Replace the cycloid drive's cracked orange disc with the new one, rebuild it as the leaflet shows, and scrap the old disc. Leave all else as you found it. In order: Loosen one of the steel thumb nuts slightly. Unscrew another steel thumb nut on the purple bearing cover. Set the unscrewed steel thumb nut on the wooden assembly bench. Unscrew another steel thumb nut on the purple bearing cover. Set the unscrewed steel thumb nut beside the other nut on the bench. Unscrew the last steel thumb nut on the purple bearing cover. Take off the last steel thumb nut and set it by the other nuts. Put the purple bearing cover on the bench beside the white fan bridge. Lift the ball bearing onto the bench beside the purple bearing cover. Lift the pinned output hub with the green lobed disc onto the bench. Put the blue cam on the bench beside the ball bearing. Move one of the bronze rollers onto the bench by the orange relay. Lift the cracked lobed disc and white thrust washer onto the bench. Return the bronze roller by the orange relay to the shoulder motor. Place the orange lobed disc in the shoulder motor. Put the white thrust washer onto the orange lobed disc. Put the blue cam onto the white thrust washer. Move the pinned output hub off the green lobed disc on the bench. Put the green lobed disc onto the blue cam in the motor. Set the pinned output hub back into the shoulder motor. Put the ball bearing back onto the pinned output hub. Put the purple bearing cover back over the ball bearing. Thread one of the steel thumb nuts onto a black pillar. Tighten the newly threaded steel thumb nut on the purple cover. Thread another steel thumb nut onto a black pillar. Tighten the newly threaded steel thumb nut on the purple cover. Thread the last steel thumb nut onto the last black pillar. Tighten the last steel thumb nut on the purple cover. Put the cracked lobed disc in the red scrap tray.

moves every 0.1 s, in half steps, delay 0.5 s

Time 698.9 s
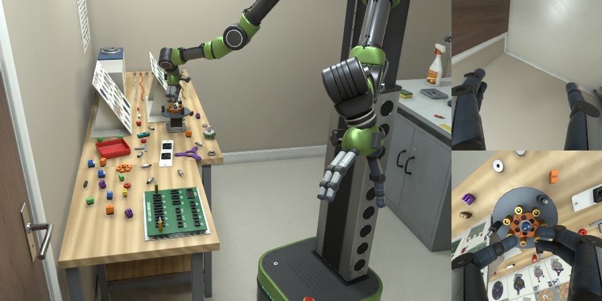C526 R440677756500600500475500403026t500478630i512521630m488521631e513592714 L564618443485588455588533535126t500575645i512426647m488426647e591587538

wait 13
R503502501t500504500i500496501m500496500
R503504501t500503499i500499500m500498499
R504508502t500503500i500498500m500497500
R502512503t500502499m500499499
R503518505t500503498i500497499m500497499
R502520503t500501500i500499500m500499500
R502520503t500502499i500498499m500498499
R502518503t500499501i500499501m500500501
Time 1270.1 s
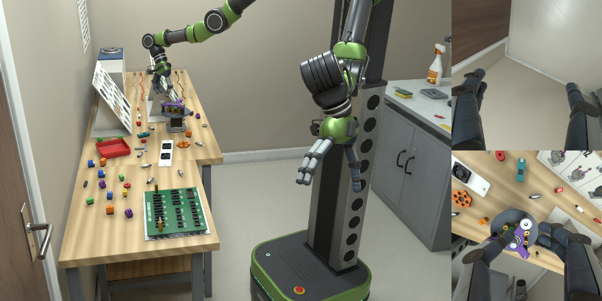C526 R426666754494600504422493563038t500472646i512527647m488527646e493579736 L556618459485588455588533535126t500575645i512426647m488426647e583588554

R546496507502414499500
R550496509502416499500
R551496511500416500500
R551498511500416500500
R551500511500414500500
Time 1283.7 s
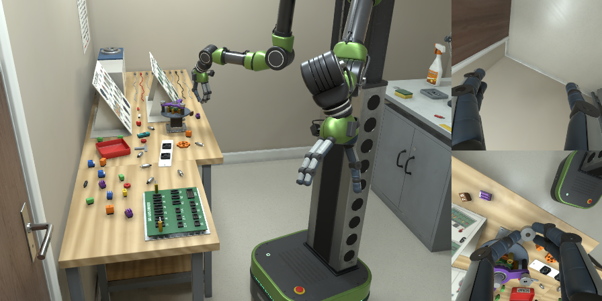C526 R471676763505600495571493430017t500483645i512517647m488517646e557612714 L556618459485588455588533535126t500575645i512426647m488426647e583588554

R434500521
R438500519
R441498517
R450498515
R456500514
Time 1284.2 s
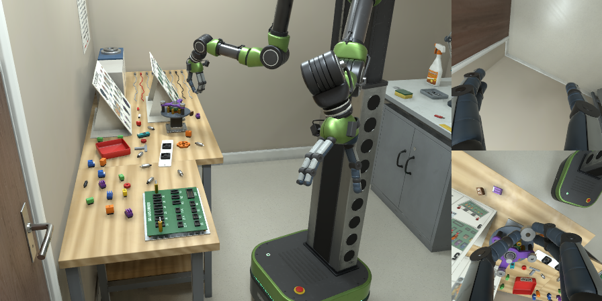C526 R464666765505600496572494431017t500483645i512517647m488517646e551612717 L556618459485588455588533535126t500575645i512426647m488426647e583588554

R468506510
R476510507
R486516505
R494522502
R498522501
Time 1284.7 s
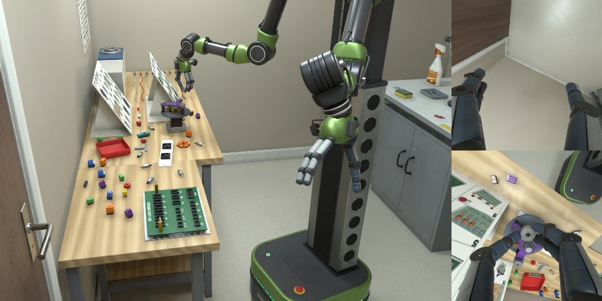C526 R450666769505600495572493431017t500483645i512517647m488517646e538609723 L556618459485588455588533535126t500575645i512426647m488426647e583588554

R500518500
R501512502
R504508502
R504504502
hold
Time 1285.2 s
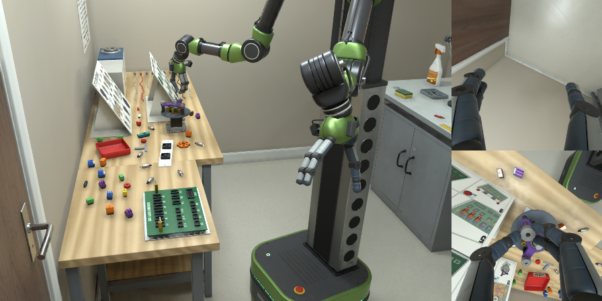C526 R444668771505600495572493431017t500483645i512517647m488517646e532607725 L556618459485588455588533535126t500575645i512426647m488426647e583588554

hold
hold
hold
hold
hold
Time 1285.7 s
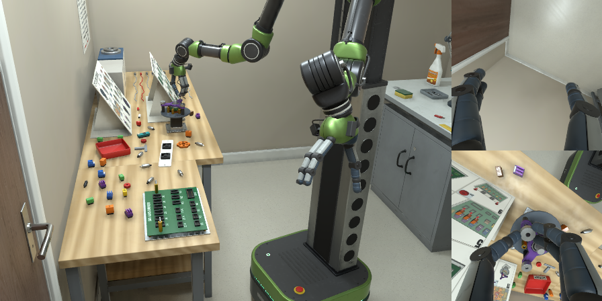C526 R444672771505600496572493431017t500483645i512517647m488517646e532607725 L556618459485588455588533535126t500575645i512426647m488426647e583588554

hold
hold
hold
R501498502t500507498m500493497
hold
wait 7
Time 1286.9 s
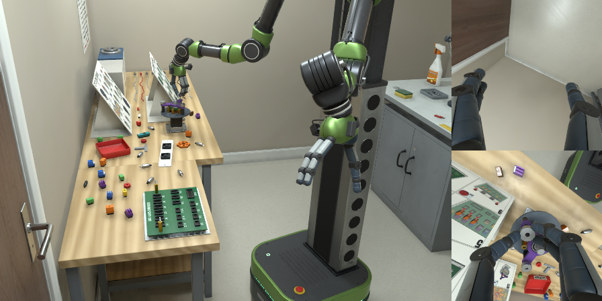C526 R444672771505600496572493431017t500482646i512516647m488516646e532607725 L556618459485588455588533535126t500575645i512426647m488426647e583588554

hold
hold
hold
Rt500509497m500495498
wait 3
R502502499
R502504499
R500506500
R501504502
R501504502
R501504502
R501506502
R501504502
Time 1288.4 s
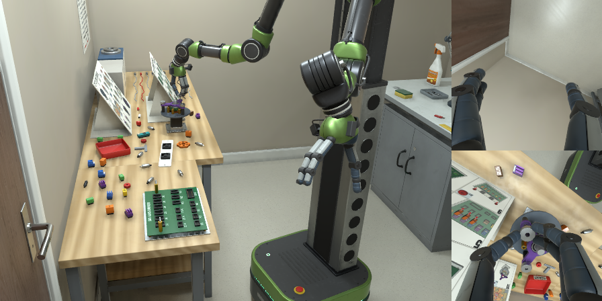C526 R444672771505600496572493431017t500482646i512516647m488516646e532607725 L556618459485588455588533535126t500575645i512426647m488426647e583588554

R502506503
R502508503
hold
R503508501
hold
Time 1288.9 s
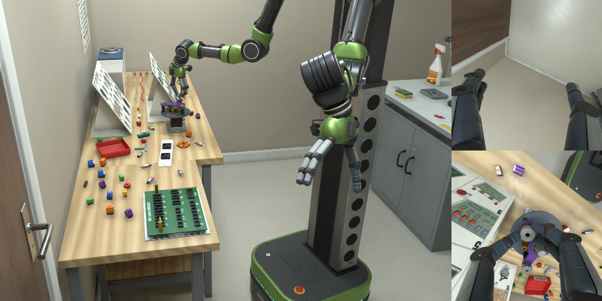C526 R444673771505600496572493431017t500482645i512516647m488516646e532607725 L556618459485588455588533535126t500575645i512426647m488426647e583588554

hold
hold
hold
hold
hold
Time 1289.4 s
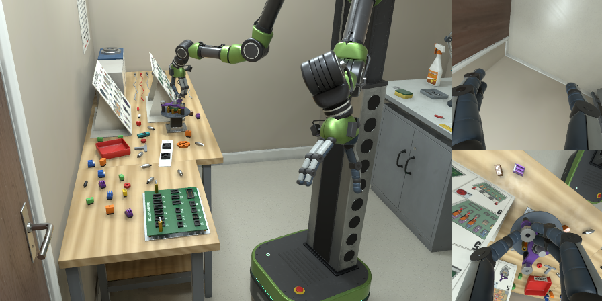C526 R444674771505600496572494431017t500483645i512516647m488517646e532607725 L556618459485588455588533535126t500575645i512426647m488426647e583588554

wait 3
R504504502
hold
R504502502
R504500502
hold
R504498502
hold
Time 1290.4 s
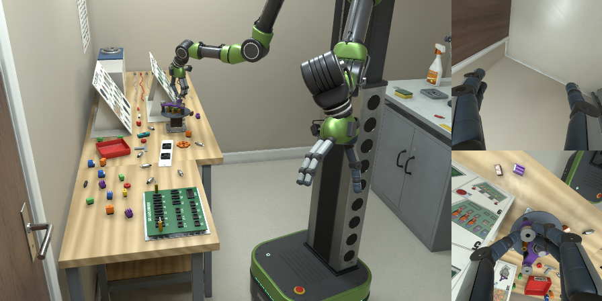C526 R444674771505600496572494431017t500483645i512516647m488517646e532607725 L556618459485588455588533535126t500575645i512426647m488426647e583588554

hold
hold
hold
hold
hold
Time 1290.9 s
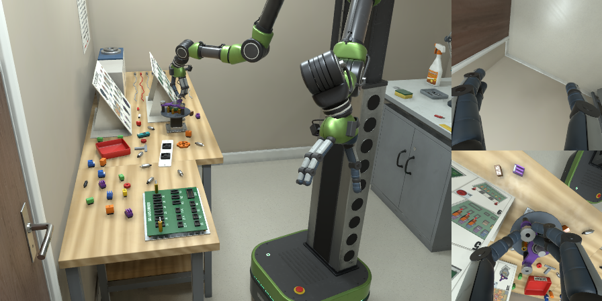C526 R444673771505600496572493431017t500483645i512516647m488517646e532607725 L556618459485588455588533535126t500575645i512426647m488426647e583588554

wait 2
R501498502
hold
R501498504
R501500504
hold
R501502502
R501502502
hold
R503502501
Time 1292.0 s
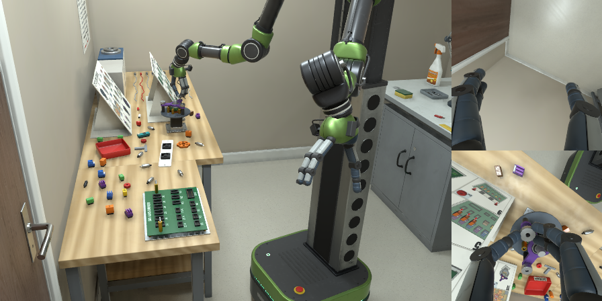C526 R444673771505600496572493431017t500483645i512516647m488517646e532607725 L556618459485588455588533535126t500575645i512426647m488426647e583588554

hold
R501502502
hold
hold
hold
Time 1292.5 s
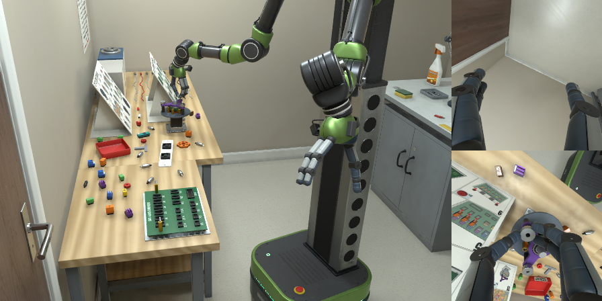C526 R444674771505600496572493431017t500483645i512516647m488517646e532607726 L556618459485588455588533535126t500575645i512426647m488426647e583588554

hold
hold
hold
hold
hold
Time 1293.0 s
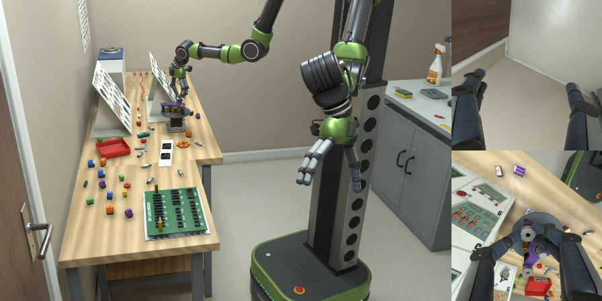C526 R444674771505600496572493431017t500483645i512516647m488517646e532607726 L556618459485588455588533535126t500575645i512426647m488426647e583588554

R501500502
hold
R502502499
hold
R502504499m500495499
hold
R501504502
hold
R501502502
hold
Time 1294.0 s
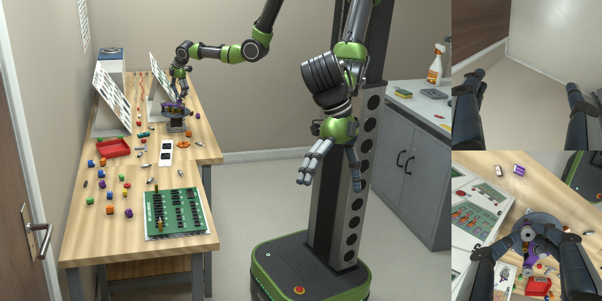C526 R444674771505600496572493431017t500483645i512516647m488517646e532607726 L556618459485588455588533535126t500575645i512426647m488426647e583588554

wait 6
R500502500500506500500
R500502500500514500500
R501502502500528500500
R503502501498538501500
R503502501498548501500
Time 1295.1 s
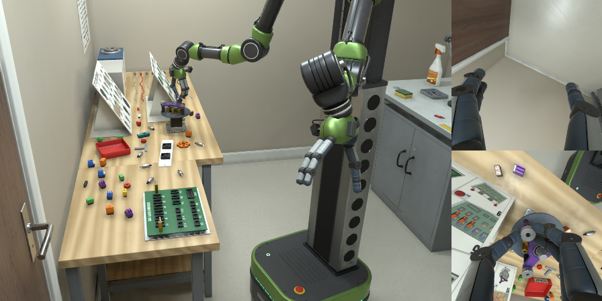C526 R444675771505600496572493431017t500483645i512517647m488517646e532607726 L556618459485588455588533535126t500575645i512426647m488426647e583588554

R503502501500552500500
R501502502500554500500
R501502502500556500500
R503502501500556500500
R503502501500556500500
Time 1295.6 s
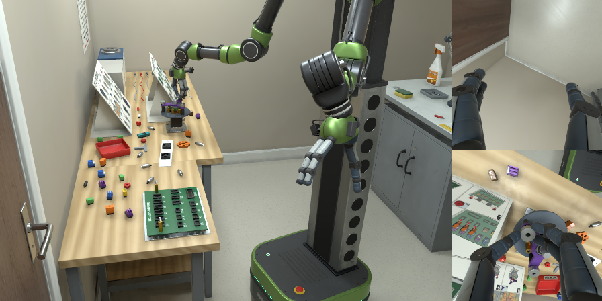C526 R444675771503600495559494419017t500483645i512517647m488517646e531606725 L556618459485588455588533535126t500575645i512426647m488426647e583588554

R503502501499556498500
R503502501499556498500
R502502499499556498500
R502502499500556500500
R502502499500556500500
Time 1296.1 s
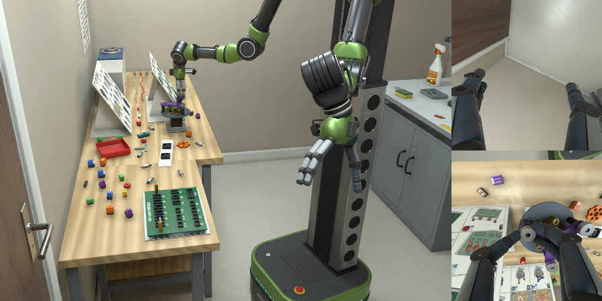C526 R444675771501600494521494402017t500483645i512516647m488517646e527605726 L556618459485588455588533535126t500575645i512426647m488426647e583588554

R502502499500556500500
R502502499499556498500
R502502499499556498500
R502500499499556498500
R502500499500556500500
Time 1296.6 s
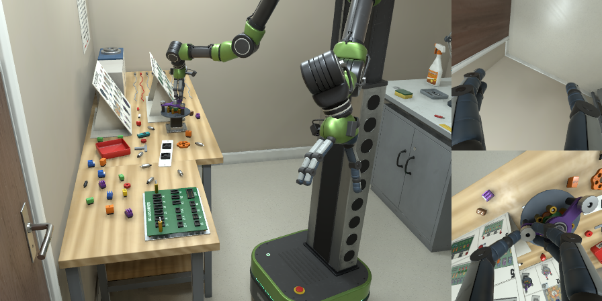C526 R445675772498600494478493403017t500483645i512516647m488516646e522603727 L556618459485588455588533535126t500575645i512426647m488426647e583588554

R502500499500556500500
R502500499500556500500
R502500499499556498500
R503500498499556498500
R503500498498556501500
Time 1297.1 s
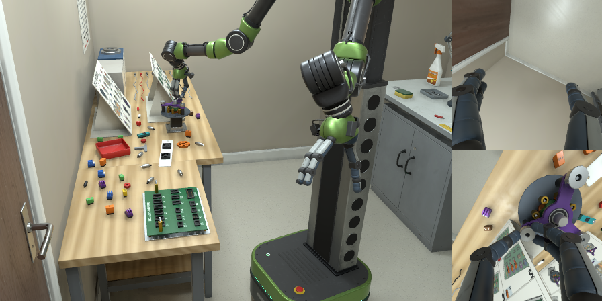C526 R445675771496600495440493420017t500482645i512516647m488516646e516599730 L556618459485588455588533535126t500575645i512426647m488426647e583588554

R503500498498556501500
R501500497498556501500
R502500496499556498500
R502500496499554498500
R502502496500554500500
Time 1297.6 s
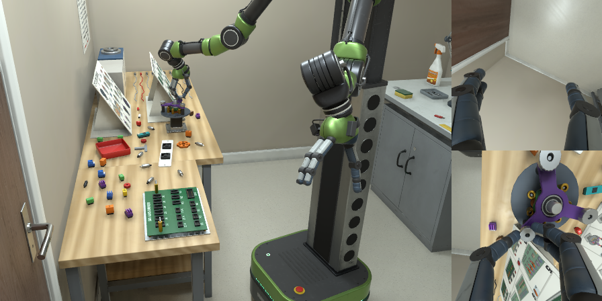C526 R445675771494600498412494453017t500482645i512516647m488516646e510595733 L556618459485588455588533535126t500575645i512426647m488426647e583588554

R502502496498556501500
R503502498498556501500
R502502496498556501500
R502502496498554501500
R502500496497556499500
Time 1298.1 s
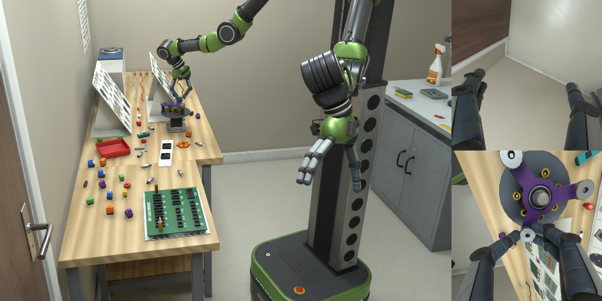C526 R445675771494600500400494493017t500482645i512516647m488516646e506591736 L556618459485588455588533535126t500575645i512426647m488426647e583588554

R501500497497556499500
R501500497500556500500
R501500494500554500500
R501500494498554501500
R501502497498556501500
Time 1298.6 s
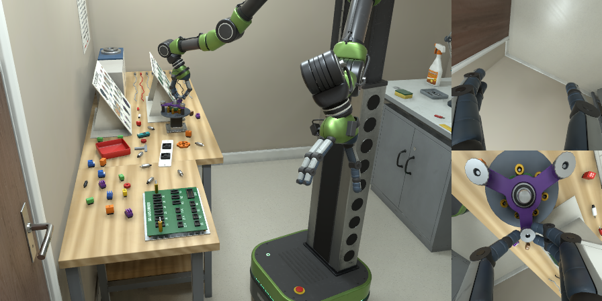C526 R445675771494600503407493535017t500482645i512516647m488517646e505590739 L556618459485588455588533535126t500575645i512426647m488426647e583588554

R501502497498556501500
R501502497498556501500
R499502498498556501500
R499500498498556501500m500493497
R499500498500554500500
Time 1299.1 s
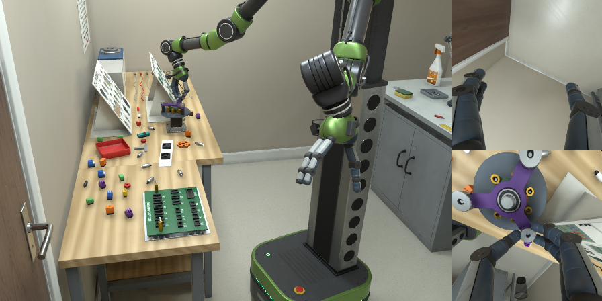C526 R445675770496600505430493571017t500483645i512516647m488517646e506590741 L556618459485588455588533535126t500575645i512426647m488426647e583588554

R499500498500554500500
R499500498501556502500
R499500498499556503500
R499500498499556503500
R499500498498556501500
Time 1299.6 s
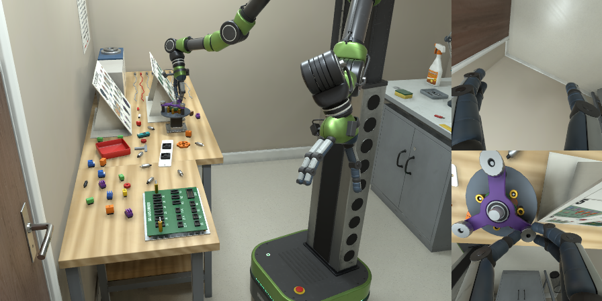C526 R445675770498600506466494594017t500483645i512516647m488517646e510592742 L556618459485588455588533535126t500575645i512426647m488426647e583588554

R499500498500556500500
R500498500500554500500
R500500500501554502500
R500500500499556503500
R500500500499556503500
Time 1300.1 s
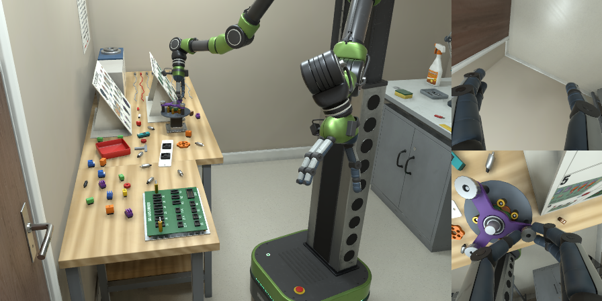C526 R445675770501600507508493599017t500483645i512516647m488518646e516596740 L556618459485588455588533535126t500575645i512426647m488426647e583588554

R499500498500556500500
R499500498500556500500
R500500500500556500500
R500500500501556502500
R500500500501554502500
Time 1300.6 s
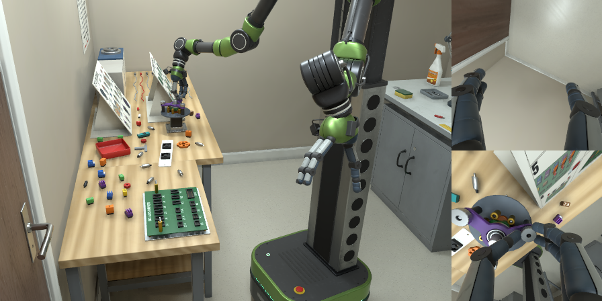C526 R444675770504600506548493587017t500484645i512517647m488518646e521600737 L556618459485588455588533535126t500575645i512426647m488426647e583588554

R500500500501554502500
R500500500501556502500
R500500500500556500500
R500498500500556500500
R500498500500556500500
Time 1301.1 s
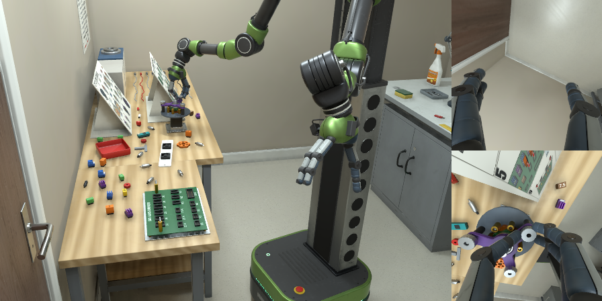C526 R444676770506600504580493559017t500484645i512517647m488518646e526603734 L556618459485588455588533535126t500575645i512426647m488426647e583588554

R500498500501554502500
R500498500501552502500
R502498499501548502500
R502498499501540502500
R500498500500528500500
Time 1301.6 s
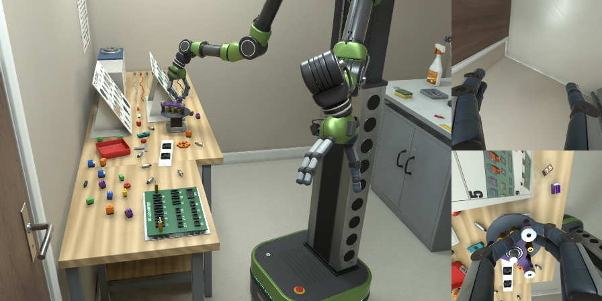C526 R444675771507600501598493520017t500484645i512517647m488518646e530605730 L556618459485588455588533535126t500575645i512426647m488426647e583588554

R500498500500516500500
hold
hold
hold
Rt500505498i500493498m500495499
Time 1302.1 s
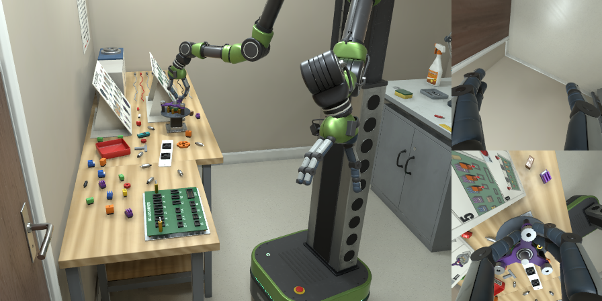C526 R444675771506600499599493484017t500484645i512517647m488518646e533607728 L556618459485588455588533535126t500575645i512426647m488426647e583588554

Rt500502499i500497499m500498499
Rt500499500i500501500m500501500
Rt500498500i500502500m500502500
Rt500497500i500503500m500503500
Rt500496500i500504500m500504500
Rt500493500i500507499m500506500
R503500501m500503500
Ri500503499
Rt500498500i500500499m500501500
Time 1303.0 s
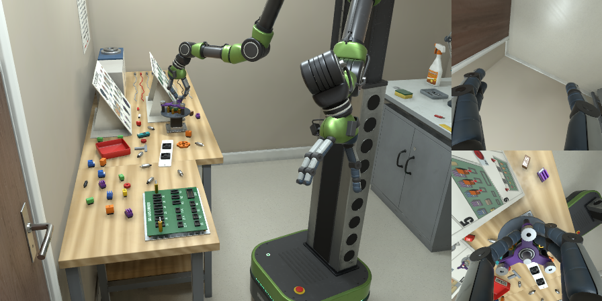C526 R444675771507600498598493480020t500482645i512519648m488519646e533607727 L556618459485588455588533535126t500575645i512426647m488426647e583588554

Ri500499500
hold
hold
hold
hold
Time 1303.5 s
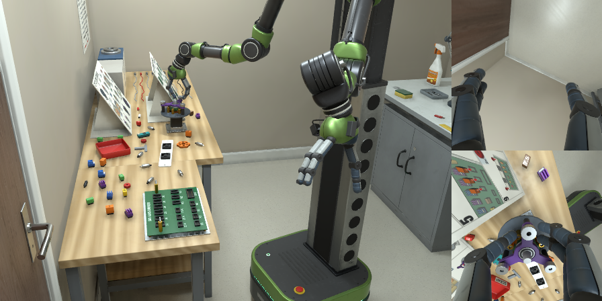C526 R444675771507600499598493480034t500475645i512526646m488524646e533607727 L556618459485588455588533535126t500575645i512426647m488426647e583588554

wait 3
R501498502500492500500
R503498501500482500500
R503500501500468500500
R504500499500456500500
R503500501500440500500
R503498501498426501500
R502500499498414501500
R502500499498408501500
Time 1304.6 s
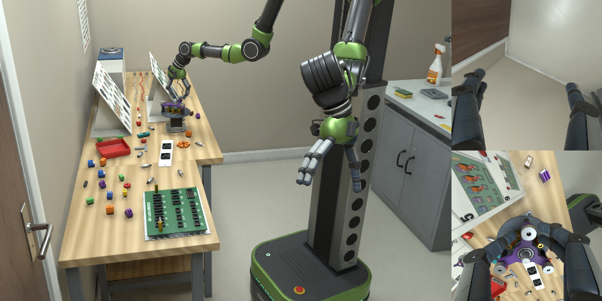C526 R444675771507600499599493486034t500474645i512525647m488525646e533607727 L556618459485588455588533535126t500575645i512426647m488426647e583588554

R503500501500406500500
R503498501500406500500
R504498499499406498500
R504498499497406499500
R503498501497406499500
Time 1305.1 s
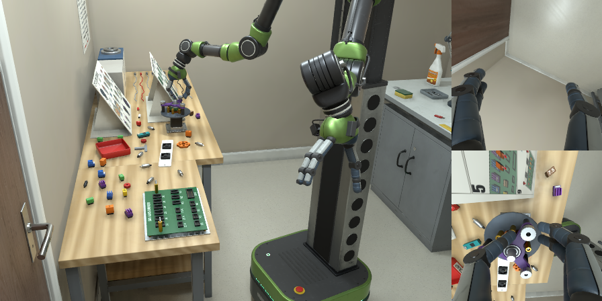C526 R444676770506600503592493538034t500474645i512525647m488525646e530605731 L556618459485588455588533535126t500575645i512426647m488426647e583588554

R503498501498406501500
R504498502500406500500
R506498501500406500500
R504498499499404498500
R503498501499404498500
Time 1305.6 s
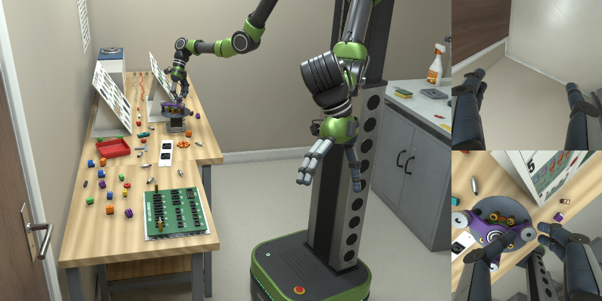C526 R445676770503600506543493590034t500474645i512525647m488525646e523601737 L556618459485588455588533535126t500575645i512426647m488426647e583588554

R503498501500406500500
R504498502500406500500
R504498502502406499500
R502498503502406499500
R504498502500406500500
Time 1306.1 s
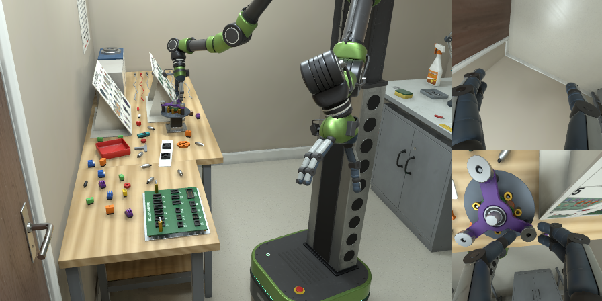C526 R445676770498600506471493595034t500474645i512525647m488525646e513594741 L556618459485588455588533535126t500575645i512426647m488426647e583588554

R504498502500406500500
R502498503500406500500
R502498503502406499500
R502498503502406499500
R501498502502404499500
